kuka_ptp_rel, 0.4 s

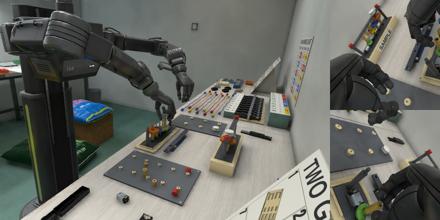R joints 97 17 -115 107 -135 54 -98, 502 45 73, 6 0 -100, 88 48 5, 17, tips 13 25 105, 20 54 105, 5 55 106, -8 34 55, -18 33 50. L joints 82 61 -88 115 68 -53 27, 517 182 120, 0 0 -100, -84 54 -1, 18, tips 13 -24 104, 20 -55 106, 5 -55 105, -8 -34 55, -18 -33 50. Torso joints 660. Base. Camera 829 -677 377, -39 86 -33, 90 43 6

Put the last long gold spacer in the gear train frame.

R: PTP_REL {A1 3.48, A2 2.58, A3 1.06, A4 2.00, A5 4.15, A6 -0.06, A7 -2.78}
R: GRIP(17.0)
L: PTP_REL {A1 0.00, A2 -0.30, A3 0.30, A4 -0.14, A5 0.89, A6 0.03, A7 0.12}
